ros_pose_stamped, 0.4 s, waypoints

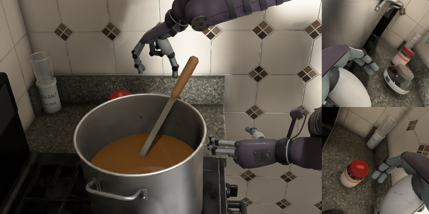R 713 -294 1121, 0 0 -100, 94 -33 0, 88, tips 15 -10 140, 24 94 141, 6 94 141, -9 32 70, -23 32 62. L 508 -159 1000, 44 -83 -35, -89 -46 -1, 95, tips 15 13 139, 24 -97 141, 7 -97 141, -9 -32 70, -22 -32 63. Camera 581 674 1668, 11 -82 -57, -99 -10 -5
right_pose: {position: {x: 0.7125, y: -0.2939, z: 1.1213}, orientation: {x: -0.816, y: -0.578, z: 0.000, w: 0.002}}
right_gripper: {position: 0.0882}
right_thumb: {thumb_x: 0.0150, thumb_y: -0.0096, thumb_z: 0.1397}
right_index: {index_x: 0.0237, index_y: 0.0935, index_z: 0.1409}
right_middle: {middle_x: 0.0064, middle_y: 0.0938, middle_z: 0.1406}
right_ring: {ring_x: -0.0088, ring_y: 0.0322, ring_z: 0.0699}
right_little: {little_x: -0.0226, little_y: 0.0319, little_z: 0.0620}
left_pose: {position: {x: 0.5081, y: -0.1587, z: 1.0003}, orientation: {x: 0.702, y: -0.427, z: 0.490, w: 0.293}}
left_gripper: {position: 0.0950}
left_thumb: {thumb_x: 0.0152, thumb_y: 0.0130, thumb_z: 0.1395}
left_index: {index_x: 0.0237, index_y: -0.0970, index_z: 0.1405}
left_middle: {middle_x: 0.0066, middle_y: -0.0972, middle_z: 0.1406}
left_ring: {ring_x: -0.0088, ring_y: -0.0319, ring_z: 0.0705}
left_little: {little_x: -0.0217, little_y: -0.0319, little_z: 0.0627}

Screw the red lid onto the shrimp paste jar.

finished: true
